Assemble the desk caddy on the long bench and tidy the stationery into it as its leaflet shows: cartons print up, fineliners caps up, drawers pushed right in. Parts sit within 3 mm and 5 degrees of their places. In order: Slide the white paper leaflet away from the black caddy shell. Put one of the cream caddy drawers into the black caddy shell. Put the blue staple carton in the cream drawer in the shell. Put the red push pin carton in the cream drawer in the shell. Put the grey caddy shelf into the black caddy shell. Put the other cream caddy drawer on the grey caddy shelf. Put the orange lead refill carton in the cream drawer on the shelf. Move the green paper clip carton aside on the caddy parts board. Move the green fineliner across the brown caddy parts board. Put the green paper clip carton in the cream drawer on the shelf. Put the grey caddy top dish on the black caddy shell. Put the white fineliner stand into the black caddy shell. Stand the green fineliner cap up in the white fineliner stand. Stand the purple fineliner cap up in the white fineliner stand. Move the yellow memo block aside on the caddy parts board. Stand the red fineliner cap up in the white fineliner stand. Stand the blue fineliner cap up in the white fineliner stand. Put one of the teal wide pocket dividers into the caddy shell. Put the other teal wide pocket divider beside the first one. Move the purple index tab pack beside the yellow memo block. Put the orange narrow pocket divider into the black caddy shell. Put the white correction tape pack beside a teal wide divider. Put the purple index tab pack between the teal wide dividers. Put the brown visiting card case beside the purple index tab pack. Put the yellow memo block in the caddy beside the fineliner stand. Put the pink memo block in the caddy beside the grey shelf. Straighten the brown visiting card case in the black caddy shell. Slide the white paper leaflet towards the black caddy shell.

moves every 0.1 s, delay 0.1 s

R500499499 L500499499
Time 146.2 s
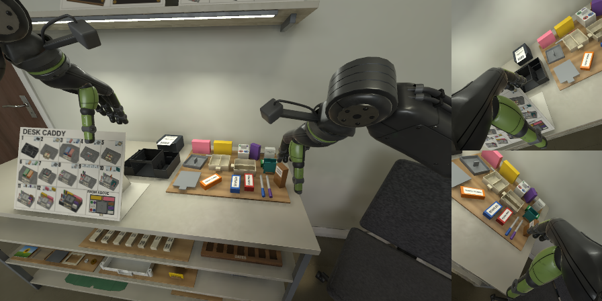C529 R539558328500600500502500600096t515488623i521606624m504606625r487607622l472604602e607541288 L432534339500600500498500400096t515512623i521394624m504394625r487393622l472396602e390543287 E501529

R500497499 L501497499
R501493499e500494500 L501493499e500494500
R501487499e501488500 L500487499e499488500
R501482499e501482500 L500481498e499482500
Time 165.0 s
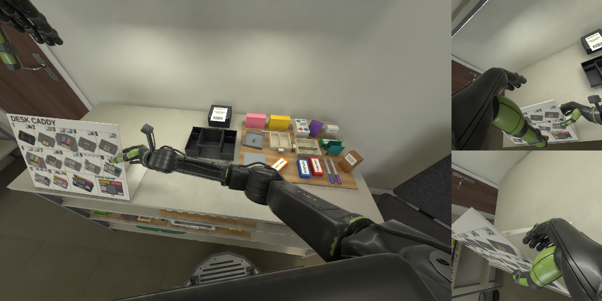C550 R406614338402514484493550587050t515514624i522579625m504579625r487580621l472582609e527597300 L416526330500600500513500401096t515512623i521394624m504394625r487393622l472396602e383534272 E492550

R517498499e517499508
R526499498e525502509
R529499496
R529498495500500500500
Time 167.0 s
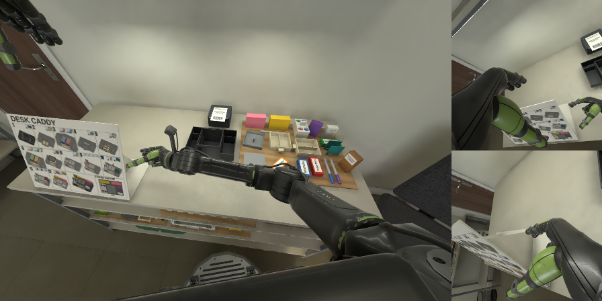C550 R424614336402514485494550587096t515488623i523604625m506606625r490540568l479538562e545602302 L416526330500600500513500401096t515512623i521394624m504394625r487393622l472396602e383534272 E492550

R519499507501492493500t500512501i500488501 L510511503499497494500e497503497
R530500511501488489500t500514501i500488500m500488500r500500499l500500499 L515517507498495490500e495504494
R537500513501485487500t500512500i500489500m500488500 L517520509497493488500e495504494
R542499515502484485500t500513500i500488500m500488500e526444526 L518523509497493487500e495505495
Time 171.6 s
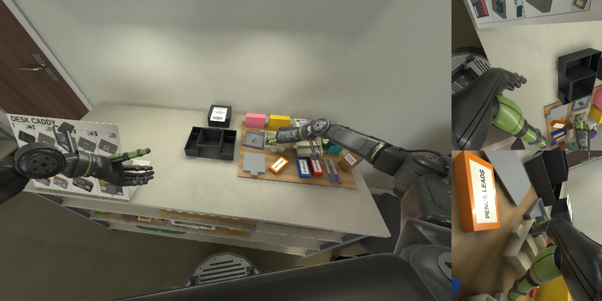C550 R568646381506589546401501512096t513486622i523603625m506606625r490540566l478539560e610577292 L440603324588524540529405493096t515512623i521394624m504394625r487393622l472396602e367563236 E492550

Rt504501501
hold
R501496498t504501500
R501486498e504490500
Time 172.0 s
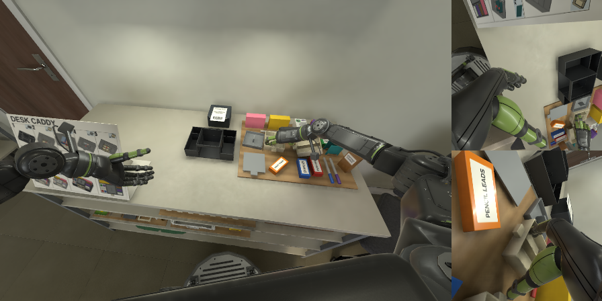C550 R568646381506589545401501512096t515487623i523603625m506606625r490540566l478539560e610577292 L440602324588524540529405493096t515512623i521394624m504394625r487393622l472396602e367563236 E492550

R500476499
R500475500t500501500
R501481499t498500500
R501489500t497500500
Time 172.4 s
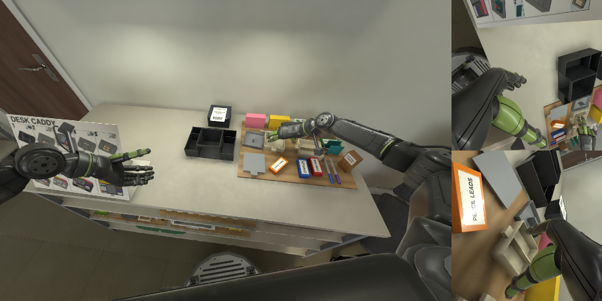C550 R568638381506589546401501512096t517488623i523603625m506606625r490540566l478539560e613572291 L440603324588524540529405493096t515512623i521394624m504394625r487393622l472396602e367563236 E492550

R500496500
hold
hold
R491498499500504501500
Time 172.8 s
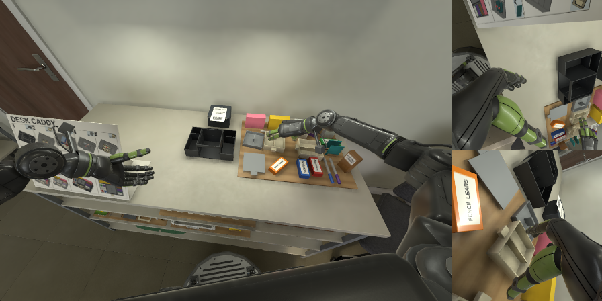C550 R568636381506589545401501512096t515488623i523603625m506606625r490540566l478539560e613571291 L440603324588524540529405493096t515512623i521394624m504394625r487393622l472396602e367563236 E492550

R484499498500507501500
R483499498500507500500
R486499499500506500500
R492499499500504500500
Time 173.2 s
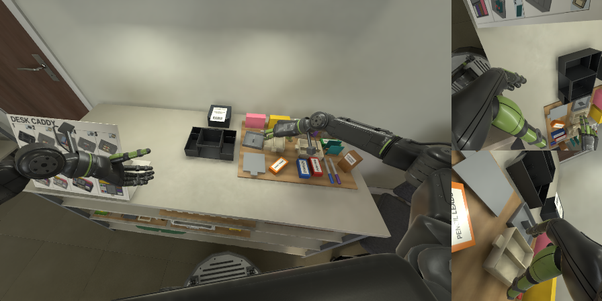C550 R562636381510589544402500521096t515488623i523604625m506607625r490540566l478539560e613570292 L440603324588524540529405493096t515512623i521394624m504394625r487393622l472396602e367563236 E492550

hold
hold
hold
hold
hold
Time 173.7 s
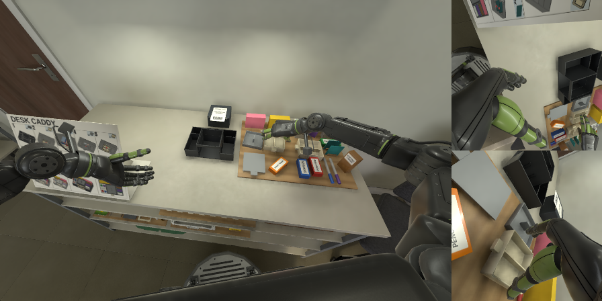C550 R561636380511589544403500523096t515488623i523604625m506607625r490540566l478539560e612570293 L440603324588524540529405493096t515512623i521394624m504394625r487393622l472396602e367563236 E492550

hold
R500501499
R500511499
R500520499
R500521499
R500516499e495506503
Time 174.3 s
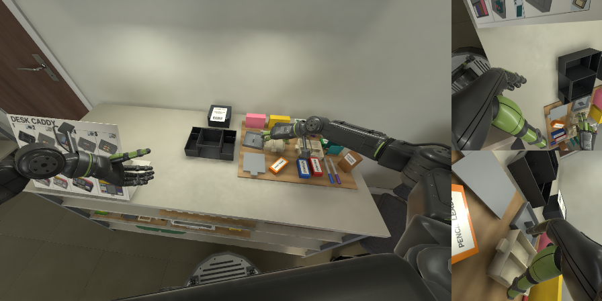C550 R561641380511589544403500523096t515488623i523604625m506607625r490540566l478539560e611572293 L440603324588524540529405493096t515512623i521394624m504394625r487393622l472396602e367563236 E492550

R500509499
Rt501501501i502501500
hold
Ri502499500
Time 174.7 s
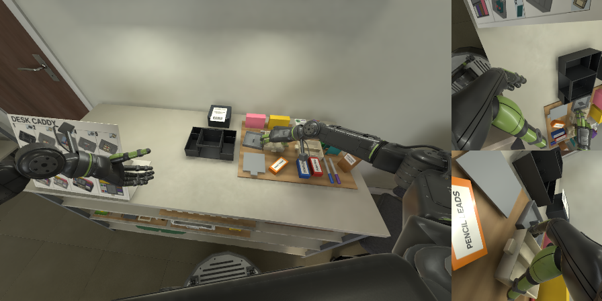C550 R561645381510589545403499524096t514486622i522607624m506607625r490540566l478539560e610574294 L440603324588524540529405493096t515512623i521394624m504394625r487393622l472396602e368563237 E492550

Rt502502501
R501500498t502503501i501498501
Ri501498501
R500499498500499500500
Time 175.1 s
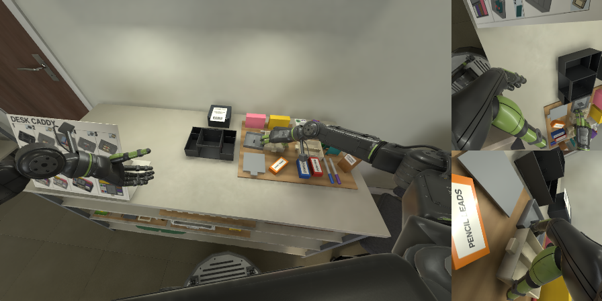C550 R561646381511589544403500524096t515487623i524607623m506607625r490540566l478539560e610574294 L440603324588524540529405493096t515512623i521394624m504394625r487393622l472396602e367563236 E492550

hold
R501500499i500496502
R501498499t501503501
R501490499i500495502
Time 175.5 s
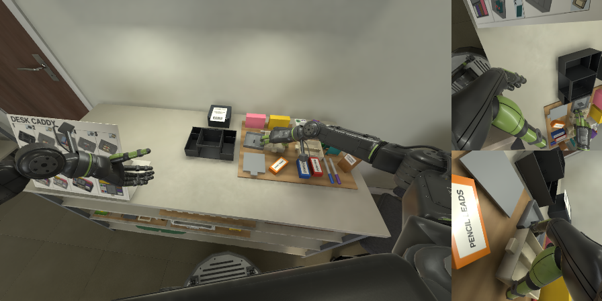C550 R561646380510589544403500523096t516487623i524608623m506607625r490540566l478539560e610574294 L440603324588524540529405493096t515512623i521394624m504394625r487393622l472396602e367563236 E492550

R501480499
R500473500t500505501
R499474499t499504501
R499483499t499499500i500501500 L500499499
